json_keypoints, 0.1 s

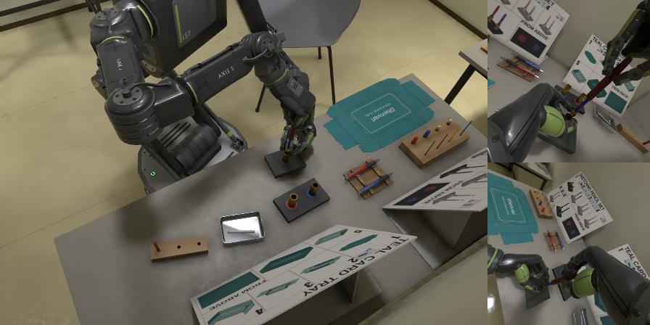R 484 -80 932, 5 -7 -100, 96 27 3, 5, tips 15 34 124, 24 53 125, 5 55 125, -10 43 56, -22 42 51. L 483 -77 808, 1 -95 -31, -100 0 0, 7, tips 15 -31 124, 15 -62 126, 7 -44 74, -10 -41 65, -22 -39 60. Base. Camera 714 -633 1640, -31 45 -84, 80 60 3
{"right": {"points": [478.1, -72.1, 1051.3, 472.3, -83.4, 931.3, 496.2, -76.8, 932.1], "thumb": [15.0, 34.3, 124.4], "index": [23.8, 53.0, 125.3], "middle": [5.5, 55.2, 125.2], "ring": [-10.0, 43.0, 56.1], "little": [-22.0, 42.2, 50.7]}, "left": {"points": [482.4, 37.1, 846.1, 469.6, -76.9, 808.4, 496.6, -76.8, 808.5], "thumb": [15.0, -31.1, 124.0], "index": [15.5, -62.3, 125.6], "middle": [6.5, -44.0, 74.0], "ring": [-9.6, -40.7, 65.4], "little": [-21.7, -38.7, 60.0]}, "base": [0.0, 0.0, 0.000]}

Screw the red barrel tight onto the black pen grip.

{"right": {"points": [477.1, -73.2, 1046.2, 473.6, -83.9, 926.3, 492.9, -78.5, 926.9], "thumb": [14.2, 42.3, 122.1], "index": [23.3, 51.1, 124.7], "middle": [5.4, 49.0, 122.4], "ring": [-10.1, 43.3, 56.0], "little": [-21.7, 42.2, 50.6]}, "left": {"points": [482.4, 37.1, 846.0, 469.4, -76.9, 808.4, 496.7, -76.8, 808.5], "thumb": [15.0, -31.0, 124.0], "index": [15.4, -61.5, 125.5], "middle": [6.5, -44.1, 74.1], "ring": [-9.6, -40.7, 64.9], "little": [-21.5, -38.6, 60.0]}}
